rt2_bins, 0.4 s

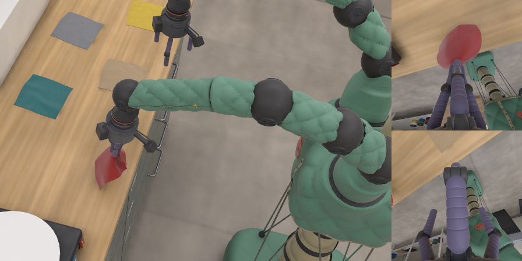R 628 -124 213, 0 0 -100, 0 -100 0, 102. L 689 221 140, 10 -4 -99, 17 -98 5, 4. Camera 460 1204 1494, 2 -64 -77, -97 -21 15

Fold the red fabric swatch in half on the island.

0 128 128 128 128 128 128 0 155 118 113 126 122 128 252
